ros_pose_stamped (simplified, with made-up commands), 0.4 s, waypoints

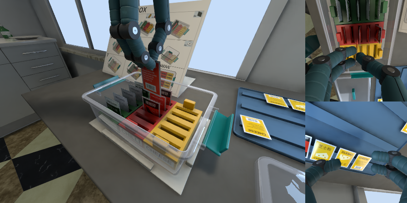R 492 -315 82, 18 20 -96, -21 96 16, 47, tips 0 -33 130, 12 31 131, -12 31 131. L 371 78 164, -1 -6 -100, 89 -45 1, 0, tips 0 7 146, 12 -7 147, -12 -8 147. Base. Head 15 35. Camera 193 23 209, 79 21 -58, 26 -97 0
right_pose: {position: {x: 0.4924, y: -0.3151, z: 0.0825}, orientation: {x: -0.096, y: 0.986, z: 0.092, w: 0.102}}
right_gripper: {position: 0.0469}
right_thumb: {thumb_x: 0.0000, thumb_y: -0.0326, thumb_z: 0.1295}
right_index: {index_x: 0.0115, index_y: 0.0314, index_z: 0.1306}
right_middle: {middle_x: -0.0115, middle_y: 0.0314, middle_z: 0.1305}
left_pose: {position: {x: 0.3705, y: 0.0776, z: 0.1639}, orientation: {x: 0.853, y: 0.522, z: -0.021, w: 0.021}}
left_gripper: {position: 0.0000}
left_thumb: {thumb_x: 0.0000, thumb_y: 0.0073, thumb_z: 0.1457}
left_index: {index_x: 0.0115, index_y: -0.0072, index_z: 0.1469}
left_middle: {middle_x: -0.0115, middle_y: -0.0081, middle_z: 0.1465}
base: {forward: 0.0000, left: 0.0000, turn_left: 0.000}
head: {pan: 0.264, tilt: 0.618}

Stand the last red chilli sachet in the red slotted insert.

right_pose: {position: {x: 0.5071, y: -0.4034, z: 0.0561}, orientation: {x: 0.106, y: 0.994, z: 0.024, w: 0.027}}
right_gripper: {position: 0.0471}
right_thumb: {thumb_x: 0.0000, thumb_y: -0.0327, thumb_z: 0.1296}
right_index: {index_x: 0.0115, index_y: 0.0313, index_z: 0.1305}
right_middle: {middle_x: -0.0115, middle_y: 0.0312, middle_z: 0.1305}
left_pose: {position: {x: 0.3624, y: 0.0874, z: 0.1322}, orientation: {x: 0.821, y: 0.570, z: -0.017, w: -0.024}}
left_thumb: {thumb_x: 0.0000, thumb_y: -0.0029, thumb_z: 0.1404}
left_index: {index_x: 0.0115, index_y: 0.0011, index_z: 0.1432}
left_middle: {middle_x: -0.0115, middle_y: -0.0015, middle_z: 0.1433}
head: {pan: 0.265, tilt: 0.615}
